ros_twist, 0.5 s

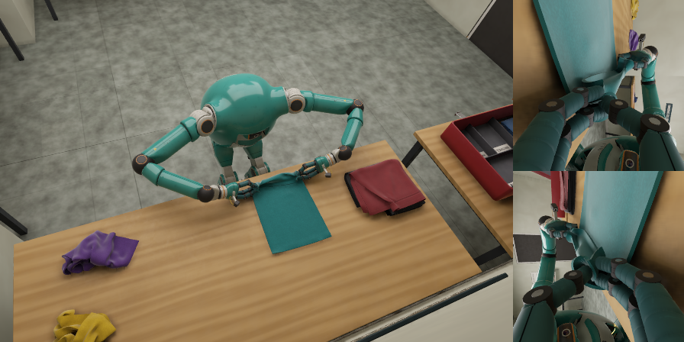R 438 -110 840, 0 94 -35, 16 -34 -93, 1, tips 0 -15 146, 12 4 146, -12 2 147. L 440 127 841, -1 -94 -35, -15 -34 93, 0, tips 0 9 144, 12 -2 146, -12 6 142. Base. Camera 1103 -476 2130, -48 27 -83, 37 92 8

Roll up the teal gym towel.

right_twist: {linear: {x: 0.007, y: 0.001, z: -0.002}, angular: {x: -0.01, y: 0.62, z: -0.23}}
right_gripper: {position: 0.000}
right_thumb: {thumb_x: 0.000, thumb_y: 0.000, thumb_z: 0.000}
right_index: {index_x: 0.000, index_y: 0.000, index_z: 0.000}
right_middle: {middle_x: 0.000, middle_y: 0.000, middle_z: 0.000}
left_twist: {linear: {x: 0.007, y: -0.001, z: -0.002}, angular: {x: 0.00, y: 0.62, z: 0.23}}
left_gripper: {position: 0.000}
left_thumb: {thumb_x: 0.000, thumb_y: 0.000, thumb_z: 0.000}
left_index: {index_x: 0.000, index_y: 0.000, index_z: 0.000}
left_middle: {middle_x: 0.000, middle_y: 0.000, middle_z: 0.000}
cmd_vel: {linear: {x: 0.000, y: 0.000}, angular: {z: 0.000}}
